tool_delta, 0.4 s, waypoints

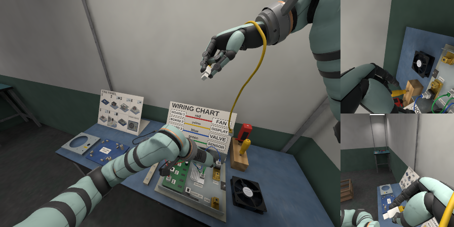R 76 58 250, -60 69 -41, -56 0 83, 0, tips 1 32 102, 15 43 104, 5 38 53. L 117 377 247, 21 82 53, -93 1 36, 34, tips 13 -7 105, 13 -71 105, 5 -37 63. Base. Camera 643, 0 57 82, 100 0 0

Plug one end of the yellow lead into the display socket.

R500500500t515525489i503479487m500500500 L500500500500500500501t500500500i500500500m500500500 B500500500
